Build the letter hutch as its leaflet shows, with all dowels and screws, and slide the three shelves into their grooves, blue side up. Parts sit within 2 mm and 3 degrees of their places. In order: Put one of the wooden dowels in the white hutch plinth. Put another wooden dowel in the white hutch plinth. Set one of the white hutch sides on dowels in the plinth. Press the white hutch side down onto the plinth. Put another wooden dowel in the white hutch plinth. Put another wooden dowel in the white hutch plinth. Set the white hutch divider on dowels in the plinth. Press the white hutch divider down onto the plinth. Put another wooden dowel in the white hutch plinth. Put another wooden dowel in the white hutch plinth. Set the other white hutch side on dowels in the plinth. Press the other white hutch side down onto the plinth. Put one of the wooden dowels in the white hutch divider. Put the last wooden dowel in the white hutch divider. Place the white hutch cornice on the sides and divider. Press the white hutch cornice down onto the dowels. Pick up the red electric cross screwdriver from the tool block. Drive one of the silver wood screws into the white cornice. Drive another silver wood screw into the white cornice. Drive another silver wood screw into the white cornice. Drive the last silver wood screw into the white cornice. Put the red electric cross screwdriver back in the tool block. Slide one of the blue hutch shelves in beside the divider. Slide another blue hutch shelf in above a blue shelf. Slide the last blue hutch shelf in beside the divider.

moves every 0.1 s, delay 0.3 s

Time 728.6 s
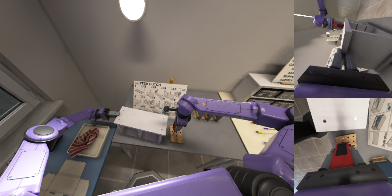C548 R545644321500600500514500599046e619571286 L451649345600499493501600500016e397596284 E490548

hold
hold
hold
R500498501
hold
hold
R500498500
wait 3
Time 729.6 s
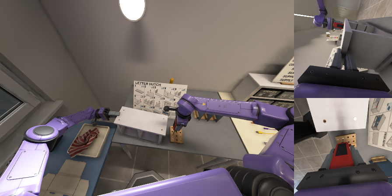C548 R545644321500600500514500599046e619570286 L451649345600499493501600500016e397596284 E490548

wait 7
R500500500
R500501500
hold
R499501501
R499501501
hold
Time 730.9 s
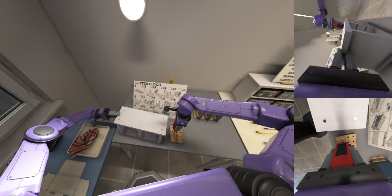C548 R545644321500600500514500599046e619571286 L451649345600499493501600500016e397596284 E490548

R500501500
hold
R500501500
hold
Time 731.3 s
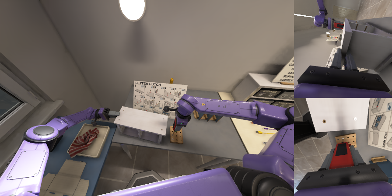C548 R545644321500600500514500599046e619571286 L451649345600499493501600500016e397596284 E490548

R500501500
R500501500
R500501500
hold
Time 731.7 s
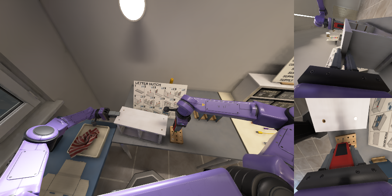C548 R545645321500600500514500599046e619571286 L451649345600499493501600500016e397596284 E490548

hold
R500499501
hold
hold
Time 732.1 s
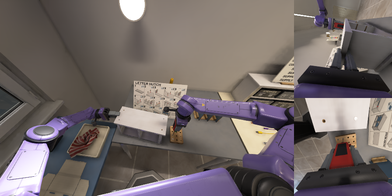C548 R545645321500600500514500599046e619571286 L451649345600499493501600500016e398596284 E490548

hold
hold
hold
R500500500
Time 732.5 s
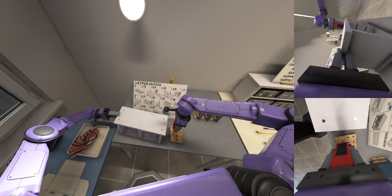C548 R545645321500600500514500599046e619571286 L451649345600499493501600500016e397596284 E490548

hold
R500501500
hold
hold
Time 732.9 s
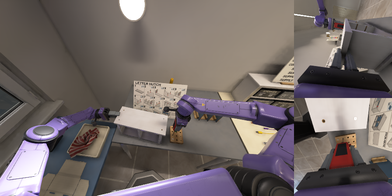C548 R545645321500600500514500599046e619571286 L451649345600499493501600500016e397596284 E490548

R500500500
hold
hold
hold
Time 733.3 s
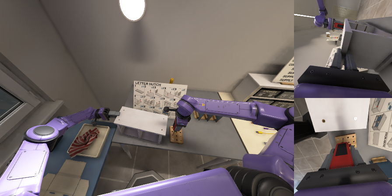C548 R545645321500600500514500599046e619571286 L451649345600499493501600500016e398596284 E490548

hold
hold
hold
hold
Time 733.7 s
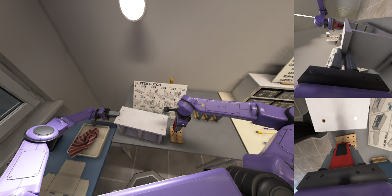C548 R545645321500600500514500599046e619571286 L451649345600499493501600500016e397596284 E490548

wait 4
R500499500
R500498500
R500497500
R500496500
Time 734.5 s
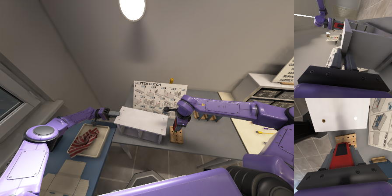C548 R545645321500600500514500599046e619571286 L451649345600499493501600500016e397596284 E490548

hold
hold
hold
hold
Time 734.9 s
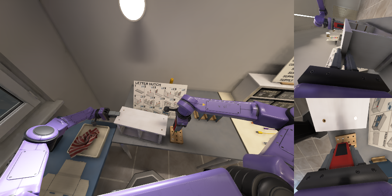C548 R545644321500600500514500599046e619571286 L451649345600499493501600500016e397596284 E490548

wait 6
R499499501
hold
hold
R499499500
hold
hold
hold
hold
R500499500
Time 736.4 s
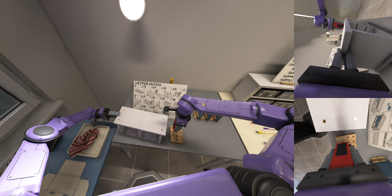C548 R545644321500600500514500599046e619570286 L451649345600499493501600500016e397596284 E490548

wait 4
R501499500500500501500
hold
hold
R502499501500500501500
hold
hold
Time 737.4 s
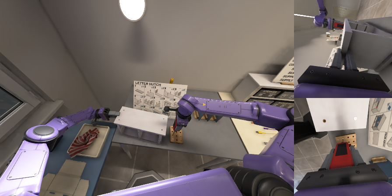C548 R545644321499600500514500599046e619571285 L451649345600499492501600500016e397596284 E490548

hold
R499499500
hold
hold
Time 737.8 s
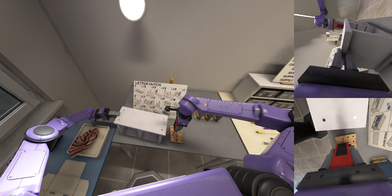C548 R546644321498600500514501599046e620571284 L451649345600499492501600500016e397596284 E490548

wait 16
R500500500
hold
R500501500
hold
R500501500
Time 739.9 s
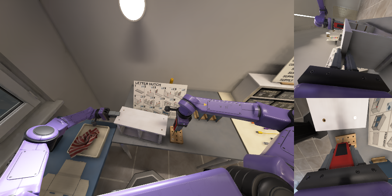C548 R546644321498600500514501599046e620571284 L451649345600499492501600500016e397596284 E490548

R500501500
hold
R499501500
hold
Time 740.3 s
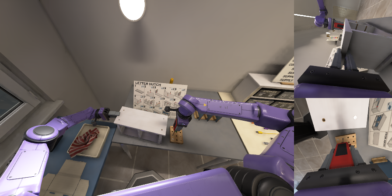C548 R546645321498600500514500599046e620571284 L451649345600499492501600500016e397596284 E490548

hold
hold
R500499500
hold
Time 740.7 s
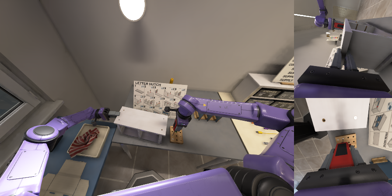C548 R546645321498600500514500599046e620571285 L451649345600499492501600500016e398596284 E490548

hold
hold
hold
hold
R500500501
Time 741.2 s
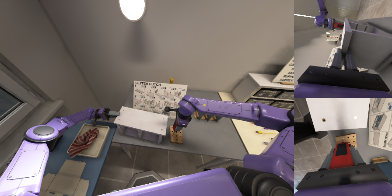C548 R546645321498600500514501599046e620571285 L451649345600499492501600500016e397596284 E490548

R500501501
R500502500
hold
hold
hold
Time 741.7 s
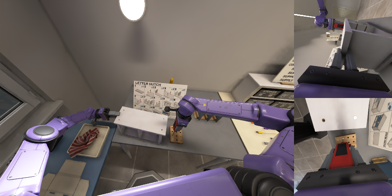C548 R546645321498600500514500599046e620571285 L451649345600499492501600500016e398596284 E490548

hold
R500500501
R500500501
hold
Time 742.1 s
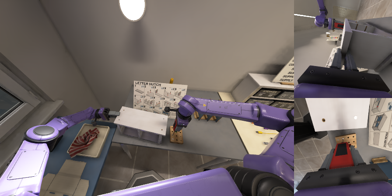C548 R546646321498600500514501599046e620571285 L451649345600499492501600500016e397596284 E490548

hold
R500499500
hold
hold
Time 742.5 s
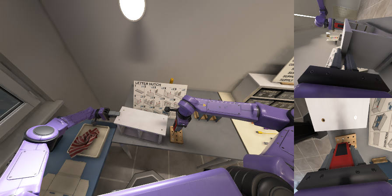C548 R546646321498600500514501599046e620571285 L451649345600499492501600500016e397596284 E490548

hold
hold
hold
R500501500
R500502500
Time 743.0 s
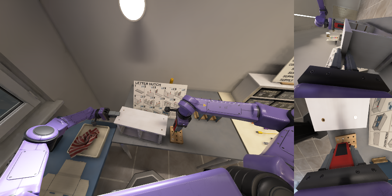C548 R546646321498600500514501599046e620571285 L451649345600499493501600500016e397596284 E490548

R500503500
hold
hold
R500502500
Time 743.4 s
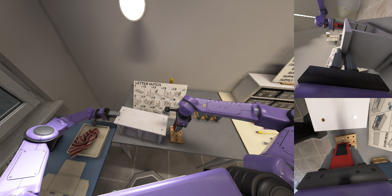C548 R546646321498600500514500599046e620571285 L451649345600500493500600500016e398596284 E490548

hold
hold
hold
hold
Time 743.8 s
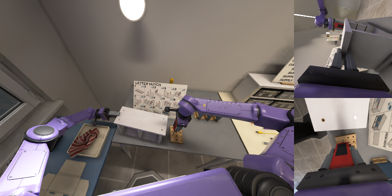C548 R546646321498600500514500599046e620571285 L451649345600499493501600500016e398596284 E490548

hold
hold
hold
hold
